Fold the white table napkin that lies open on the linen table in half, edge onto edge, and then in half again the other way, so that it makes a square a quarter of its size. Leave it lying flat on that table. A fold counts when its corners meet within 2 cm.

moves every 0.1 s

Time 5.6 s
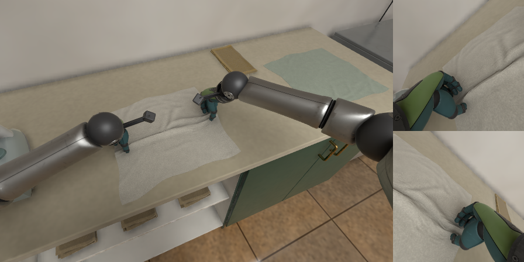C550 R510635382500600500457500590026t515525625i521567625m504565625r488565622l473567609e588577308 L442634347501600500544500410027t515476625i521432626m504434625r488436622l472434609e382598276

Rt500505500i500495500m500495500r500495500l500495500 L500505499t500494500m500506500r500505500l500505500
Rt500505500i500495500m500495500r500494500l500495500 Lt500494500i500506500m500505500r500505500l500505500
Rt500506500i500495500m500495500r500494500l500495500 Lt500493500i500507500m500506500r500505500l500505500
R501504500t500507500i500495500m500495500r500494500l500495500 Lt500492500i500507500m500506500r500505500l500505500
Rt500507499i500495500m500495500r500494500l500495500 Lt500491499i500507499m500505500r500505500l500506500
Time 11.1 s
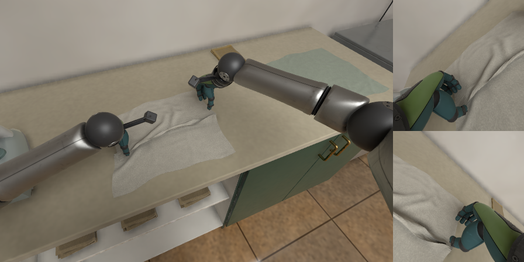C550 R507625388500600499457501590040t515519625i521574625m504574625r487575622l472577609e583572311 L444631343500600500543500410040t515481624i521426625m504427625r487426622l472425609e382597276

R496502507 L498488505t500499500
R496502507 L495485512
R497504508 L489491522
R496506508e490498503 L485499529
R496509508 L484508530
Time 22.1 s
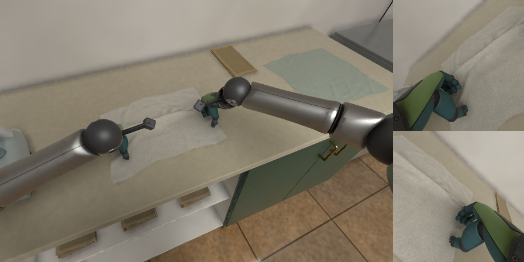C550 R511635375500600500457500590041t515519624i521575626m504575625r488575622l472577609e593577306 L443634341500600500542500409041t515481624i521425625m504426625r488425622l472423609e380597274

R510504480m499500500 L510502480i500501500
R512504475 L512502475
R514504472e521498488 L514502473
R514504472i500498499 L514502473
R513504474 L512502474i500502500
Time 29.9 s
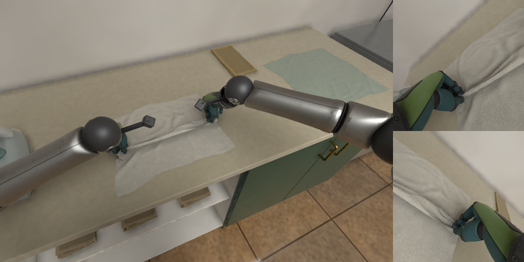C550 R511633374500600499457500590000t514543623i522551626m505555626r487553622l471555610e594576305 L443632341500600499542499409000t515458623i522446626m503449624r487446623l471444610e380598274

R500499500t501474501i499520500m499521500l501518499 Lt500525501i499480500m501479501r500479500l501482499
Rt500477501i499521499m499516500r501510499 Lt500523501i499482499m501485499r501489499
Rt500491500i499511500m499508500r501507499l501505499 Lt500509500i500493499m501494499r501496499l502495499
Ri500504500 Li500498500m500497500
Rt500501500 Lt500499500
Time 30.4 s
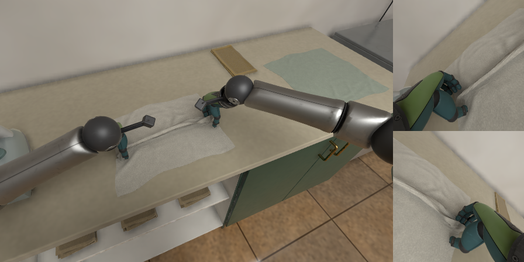C550 R511633374500600499457500590042t515518624i521575625m504575625r487574621l472576609e594576305 L443632341500600499542499409041t515482624i521425625m504426625r488426622l472424609e380597275

hold
hold
hold
R500499500 L500499500
R500498500 L500497500
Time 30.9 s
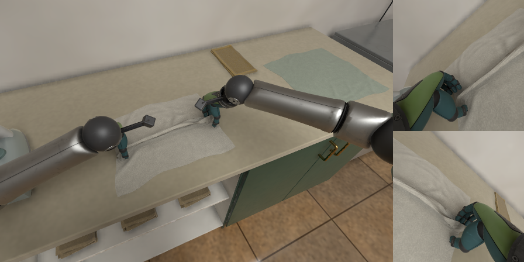C550 R511632374500600499457500590040t515519624i521574625m504575625r487575621l472576609e594575305 L443631341500600499542499409041t515481624i521425626m504425625r488426622l473424609e380597275

R500496500 L500496500
R500495500 L500495500
R500493501 L500493501
R498488505 L498488505
R495485511 L495485512
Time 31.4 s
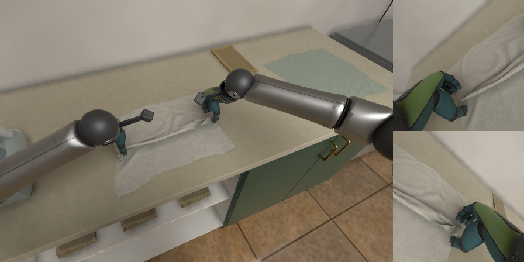C550 R511628375500600500457500590040t515519624i521574625m504575625r487575621l472576609e594574306 L442627343500600499542499409041t515481624i521425626m504425625r488426622l473424609e380596276

R490490521 L489490521
R486498529e474495513 L486498528
R485508528 L485508528
R488515524 L488516523
R494518514 L493518513
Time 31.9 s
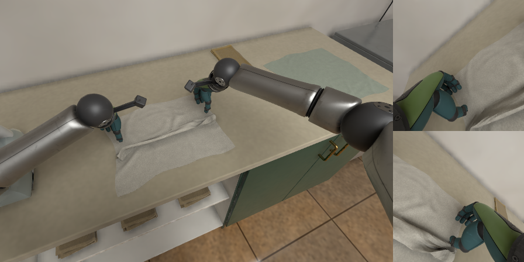C550 R504630388500600499457501590040t515519624i521574625m504575625r487575621l472576609e581573311 L436630356500600499542499409040t515481624i521425626m504425625r488426622l473424609e381594278

R499516504 L498516504
R501513500 L500512500
R500508501 L500508500
R498504504 L498505504
R496503508 L496503508
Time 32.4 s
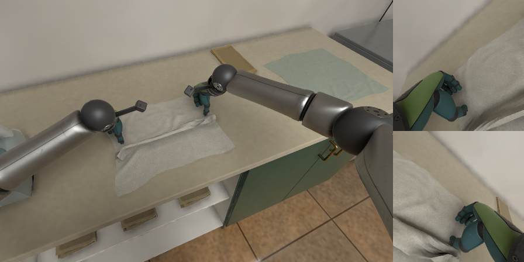C550 R503635390500600500457500590039t515519624i521573625m504574625r487575621l472576609e578576312 L435634358500600500542500409039t515481624i521428625m504426625r488426622l473424609e381596277

R492502515i500501500 L493503515
R489502521 L490503521
R487502526i500502500 L487503525i500497500e504495509
R487502528 L486503527i500496500e504494510
R487502528i500503501 L486503527
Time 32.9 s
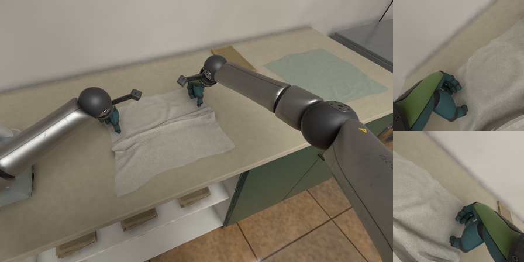C550 R497635403500600499457501590039t515519624i521573625m504574625r487575621l472576609e563576315 L429634370500600500542500409039t515481624i521427625m504426625r488426622l473424609e383594281

R488501525 L488503523i500496501
R491501519 L491503517
R494501512 L494502511m500499501
R497496505 L497497506i500496501
R500490501 L499491501
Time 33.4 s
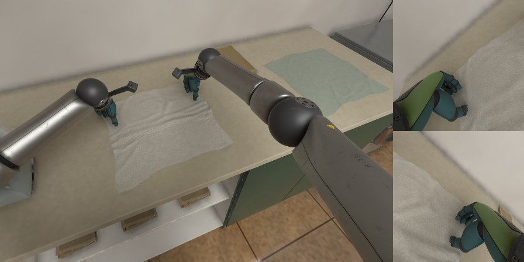C550 R494634409500600499457501590041t515519624i521576626m504575625r487575621l472576609e546573315 L426633376500600499542499409041t515481624i521424626m504425626r488426622l473424609e386593284

R503483495i500500499 L503484495i500499500
R506480488i500499499 L506480488i500502499
R510482479e545492502 L510482480
R513487472i500499500e550493499 L513486473i500502500
R516492468 L516491469
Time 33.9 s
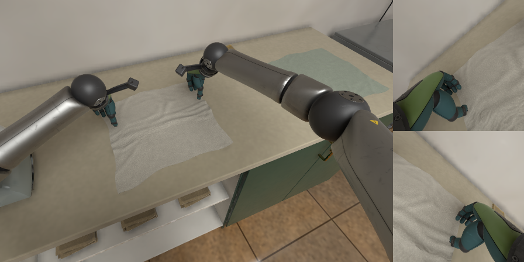C550 R499625399500600500457500590040t515519624i521574625m504575625r487575621l472576609e565570315 L431624366500600500542500409040t515481624i521425625m504425626r488426622l473424609e383592283

R516495467 L516494468
R513498472 L513497473
R510499479 L510499479
R505500488 L506500489
hold
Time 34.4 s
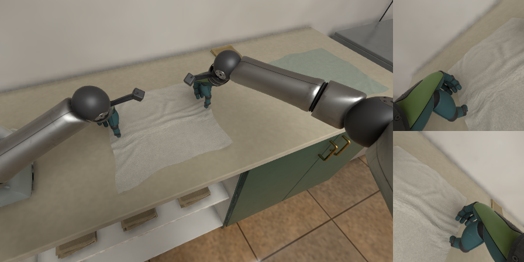C550 R504624388500600500457500590040t515519624i521574625m504575625r487575621l472576609e581570312 L436623355500600500542500409040t515481624i521426626m504425626r488426622l473424609e381593279

L500501500
hold
R501501501t500497500i500503500m500503500r500503500l500504500 L500501500
R500509504500498500500t500494500i500506500m500506500r500506500l500506500 L500509501500499500500e500500500
R499517507501497500500m500505500 L501517501500498500500
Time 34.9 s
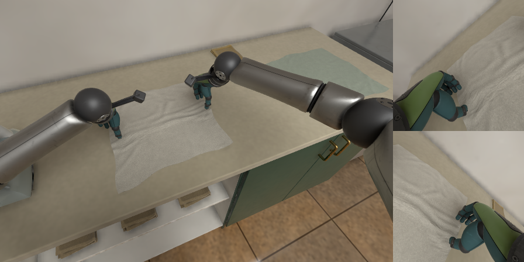C550 R504627389500600500456500590048t515516624i521578625m504579625r487579621l472581609e581571312 L436626355500600499543499410040t515481624i521426626m504425626r488426622l473424609e381593279

R499520505 L501518500500498500500
R500517502 L501516499
R501515501 L500515500
R500513501 L500514500
R500508500e499501500 L500509500
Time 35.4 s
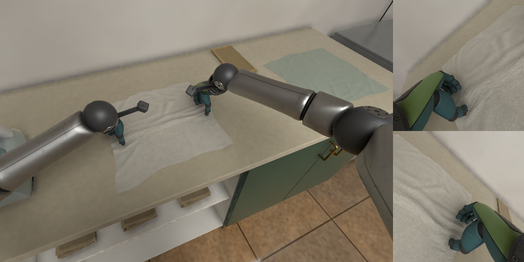C550 R504635390500600500455500589052t515514624i521580625m504580625r487581621l472582609e578576311 L437634355500600499544499410040t515481624i521426626m504425626r488426622l473424609e382596278

R500504500e500498501 L500503500
L500503500
hold
Li500499500
Lm500499500
Rt500504500i500498500m500498500r500497500l500497500 Lt500498500i500502500m500503500r500503500l500503500
Rt500506500i500495500m500496500r500495500l500495500 Lt500496500i500504500m500505500r500505500l500505500
Rl500495500 Ll500505500
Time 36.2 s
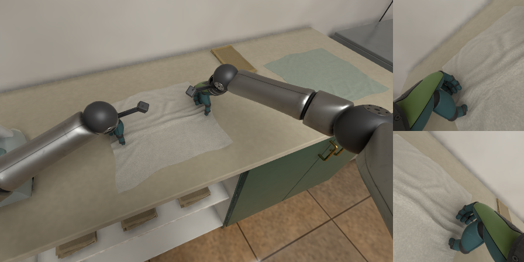C550 R504635391500600501455499589048t515515624i521578625m504578625r487578621l472579609e579575312 L436634356500600500544500410036t516479624i521428625m504428625r488428622l473426609e382596278

Rt500505500i500495500m500496500r500495500l500495500 Lt499496500i500505500m500505500r500505500l500505500
Ri500495500m500496500r500495500l500495500 Lt499496500i500505500m500505500r500505500l500505500
Rt500504500m500496500r500495500l500495500 Lm500505500r500505500l500505500
Rt500504500i500496500m500496500r500495500l501495500 Lt500496500i500505500m500505500r500505500l500505500
Rt500504500i500496500m500496500r500495500l501495500 Lt500496500i500505500m500505500r500505500l500505500
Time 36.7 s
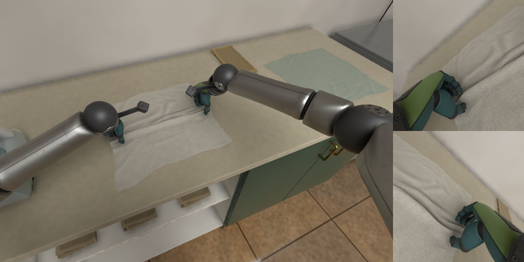C550 R504635391500600501455499589038t515520624i521573625m504572625r487571621l472572609e578575312 L436634356500600500544500410025t515474624i521434625m504436625r488436622l472434609e382596278

Rt500504500i500496500m500496500r500495500l500495500 Lt500496500i500505500m500505500r500505500l500505500
Rt500504500i500495500m500496500r500495500l500495500 Lt500496500i500505500m500505500r500505500l500505500
Rt500505500i500495500m500496500r500495500l500495500 Lt500496500i500505500m500505500r500505500l500505500
Rt500505500i500495500m500496500r500495500l500495500 Lt500495500i500505500m500505500r500505500l500505500
Rt500505500i500495500m500496500r500495500l500495500 Lt500495500i500505500m500505500r500505500l500505500
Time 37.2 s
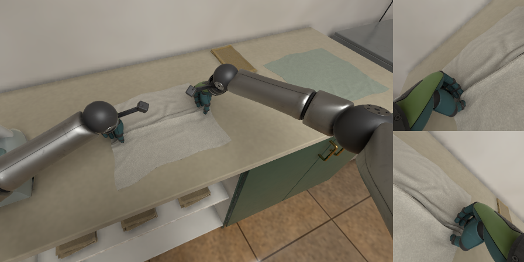C550 R504635391500600500455500589028t515524624i521567625m504566625r487563621l472564609e578575312 L436634356500600500544500410011t515469624i521441625m504444625r488444622l472442609e382596278

Rt500505500i500495500m500496500r500495500l500495500 Lt500495500i500505500m500505500r500505500l500505500
Rt500506500i500495500m500496501r500495500l500495500 Lt500495500i500505500m500505500r500505500l500505500
Rt500506500i500495500m500496501r500495500l500495500 Lt500495500i500505500m500505500r500505500l500505500
Rt500507500i500494500m500495500r500495500l500495500 Lt500494500i500505500m500505500r500505500l501505500
Rt501507500i500494500m500494500r500495500l500495500 Lt500494500i500505499
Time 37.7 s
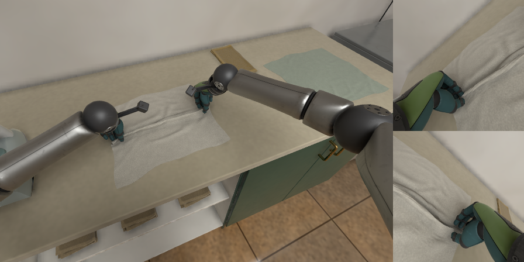C550 R504635391500600500455500589015t514529625i521559626m504559626r487555622l472556609e578575312 L437634356500600500544500410000t515464625i521448626m504451626r488451622l472450609e382596278

Rt501507500i500494500m500494500r500495500l500495500 Lt500492500i500505499
Rt501508500i500494500m500495500r500495500l500495500 Lt501489497i500506498m500503498
Rt500509499i500494499m500494499r500495500 Lt503474489i499514494m501508496
Rt500509499i500493499m500494500l501498500 Lt505461478i497523489m502511493
Rt500509499i500494499m500495500 Lt506457475i496524487m502512493
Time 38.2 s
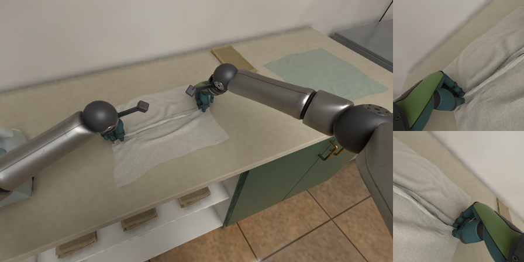C550 R504635391500600500455500589000t515536625i521551625m504551625r487548622l472550609e578575312 L437634356500600499544499410000t515461625i523449626m504453625r488453622l473452609e382596278

Ri500497499m500498500 Li495524488
Rt502521493i499491496m500495497 Lm503510494
Rt504536483i497483492m501490494
Rt506546474i497478488m501487493
hold
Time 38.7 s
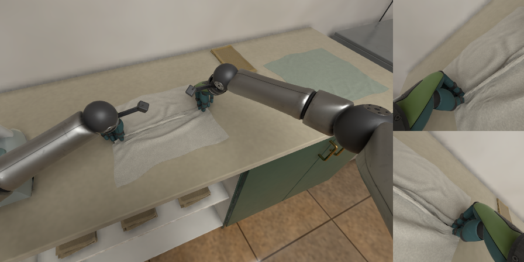C550 R504635391500600500455500589000t515539626i523550626m505548625r487547622l473549609e578575312 L437634356500600500544499410000t515460625i522449626m503454625r488453622l473452609e382596278

Ri496477488
hold
hold
R501500500499500500500 L499499500
R500495500 L499494500
R500487500 L500486500
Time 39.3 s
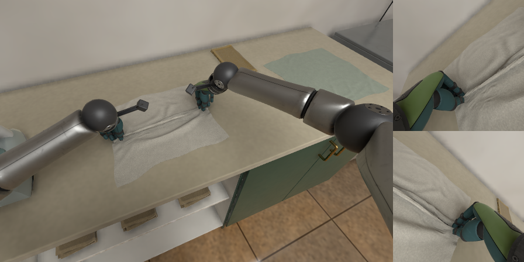C550 R504634390500600499455500589000t515539625i522551626m506549626r487547622l473549609e579575312 L437633355500600499544499410000t515460625i522449626m503454625r488453622l473452609e382596278

R500480500 L500479500
R501477500 L500478500
R500480500 L500480500
R500488500 L500488500
hold
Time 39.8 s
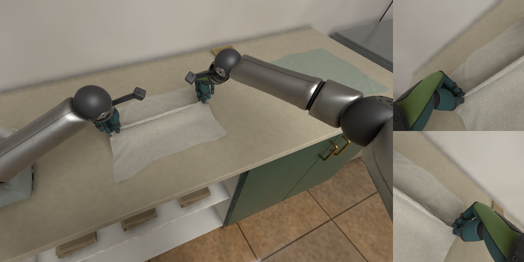C550 R504624390500600500455500589000t515540625i522551626m506549626r487547622l473549609e580570312 L437623355500600499544499410000t515460625i522449626m503454625r488453622l473452609e381593280

hold
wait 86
R499493503502501501500 L498492505503501501500
R498485508505501502500 L496484512505502503500
R496476514509502504500 L493476520509502504500e498488506
R494471520512504505500 L490472528512503505500
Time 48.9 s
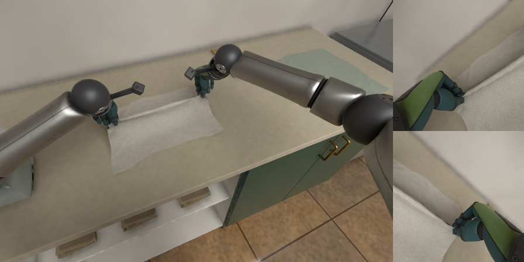C550 R503620393498600505456495590000t515540625i522551626m506549626r487547622l473549609e580569312 L435618359497600505542505410000t515460625i522449626m503454625r488453622l473452609e381590282

R492471524513504506500 L487472532513504506500
R491473526513504506500e492494503 L487473535513504506500
R492475528513504506500e490494504 L487474536513504505500
R492475528512504505500 L487475536512504505500
R491475528512503505500 L486475536512503505500
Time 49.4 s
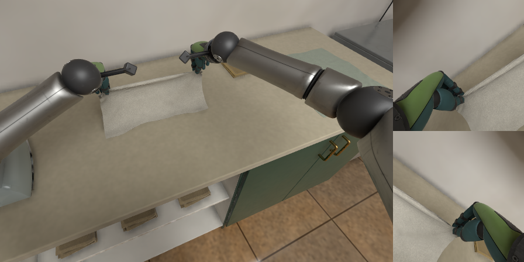C550 R498603409488594531465467588000t515540625i522551626m506549626r487547622l473549609e576566314 L428602381488594531533533412000t515460625i522449626m503454625r488453622l473452609e381585285

R491475528512503504500 L487476535512503504500
R492478525511503504500 L489478532511503503500
R493482520509503503500 L491482525509502503500
R497491511 L495490514505501502500
R499497503
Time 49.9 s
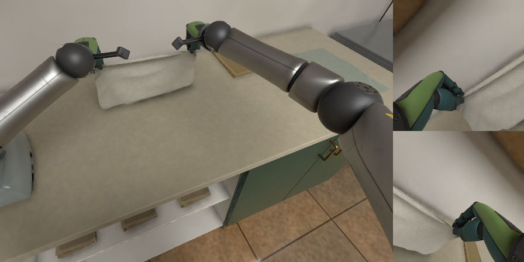C550 R494592421484587546472451583000t515540625i522551626m506549626r487547622l473549609e567565316 L422591396484587546527549417000t515460625i522449626m503454625r488453622l473452609e383583288

hold
R500500500
hold
hold
hold
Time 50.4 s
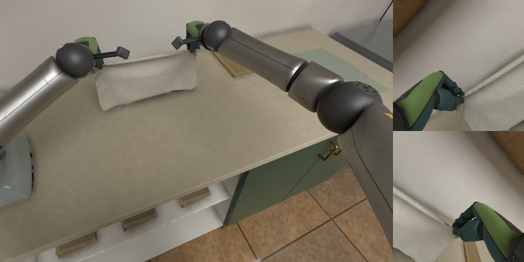C550 R494592421484587546472451583000t515540625i522551626m506549626r487547622l473549609e567565316 L422591396484587547527549417000t515460625i522449626m503454625r488453622l473452609e383584288

hold
hold
hold
hold
hold
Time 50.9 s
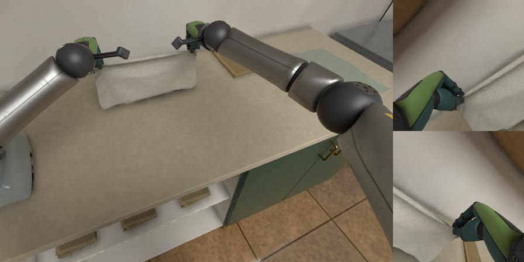C550 R494592421484587546472451583000t515540625i522551626m506549626r487547622l473549609e567565316 L422591396484587547527549417000t515460625i522449626m503454625r488453622l473452609e383584288

hold
R504504489 L504504489e494499494
R508509476 L508509476
R513512465 L512511465
R515512458e540514486 L515512459
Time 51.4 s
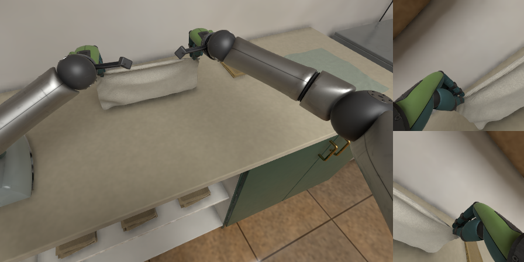C550 R497595412484587547472451582000t515540625i522551626m506549626r487547622l473549609e577570313 L425594387484587547527549417000t515460625i522449626m503454625r488453622l473452609e380585284

R516513454e541514484 L516512455
R516514454e537514482 L516513454
R514520456e532516481 L515519457500500500500
R514526459e528518480 L514525459
R513531463e523520480 L513531463
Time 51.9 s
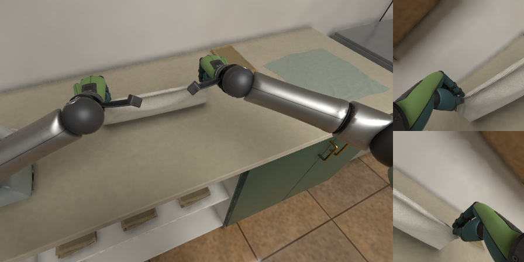C550 R504603390484587547472450582000t515540625i522551626m506549626r487547622l473549609e596579303 L433602365484587547527550418000t515460625i522449626m503454625r488453622l473452609e375589274

R512535465e520522479 L512535465
R511537467e517522479 L511536467
R511536468e516521478 L511536467
R511535467e515520477 L512535467
R511532467e515518477 L512532468
